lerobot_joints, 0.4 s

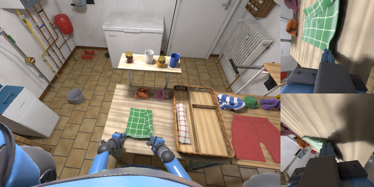R joints -31 -26 97 -5 -25 132, 361 -53 29, 63 34 -70, -78 24 -58, 5. L joints 1 -29 99 36 -33 -122, 363 150 27, 63 -31 -71, -75 0 -67, 2. Torso joints 802. Base. Head 6 54. Camera 103 7 918, 58 6 -81, 10 -99 0
{"right_j1.pos": -31.4, "right_j2.pos": -25.6, "right_j3.pos": 96.6, "right_j4.pos": -4.7, "right_j5.pos": -25.4, "right_j6.pos": 132.0, "right_grip.pos": 5, "left_j1.pos": 1.3, "left_j2.pos": -29.0, "left_j3.pos": 98.7, "left_j4.pos": 36.0, "left_j5.pos": -33.5, "left_j6.pos": -122.1, "left_grip.pos": 2, "t1.pos": 801.9, "forward.pos": 0.0, "left.pos": 0.0, "turn_left.pos": 0.0, "pan.pos": 5.7, "tilt.pos": 54.2}

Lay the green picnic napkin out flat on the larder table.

{"right_j1.pos": -31.4, "right_j2.pos": -25.5, "right_j3.pos": 96.5, "right_j4.pos": -4.9, "right_j5.pos": -25.3, "right_j6.pos": 132.1, "right_grip.pos": 23, "left_j1.pos": 1.3, "left_j2.pos": -29.0, "left_j3.pos": 98.6, "left_j4.pos": 36.0, "left_j5.pos": -33.4, "left_j6.pos": -122.1, "left_grip.pos": 0, "t1.pos": 801.9, "forward.pos": -0.1, "left.pos": 0.0, "turn_left.pos": 0.0, "pan.pos": 5.7, "tilt.pos": 54.2}
